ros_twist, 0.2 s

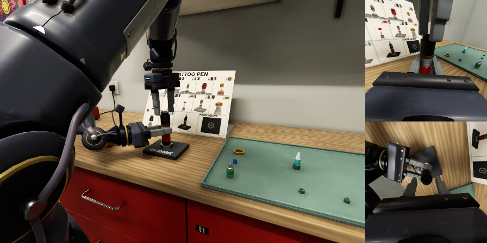R 542 -97 149, 0 0 -100, 94 -34 0, 49. L 543 -99 82, 73 -68 0, -68 -73 0, 29. Base. Camera 16 -403 288, 87 40 -29, 41 -91 -3

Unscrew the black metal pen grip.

right_twist: {linear: {x: 0.000, y: -0.001, z: -0.092}, angular: {x: 0.00, y: 0.00, z: 0.00}}
right_gripper: {position: 0.051}
left_twist: {linear: {x: 0.000, y: 0.000, z: 0.000}, angular: {x: 0.00, y: 0.00, z: 0.00}}
left_gripper: {position: 0.000}
cmd_vel: {linear: {x: 0.000, y: 0.000}, angular: {z: 0.00}}
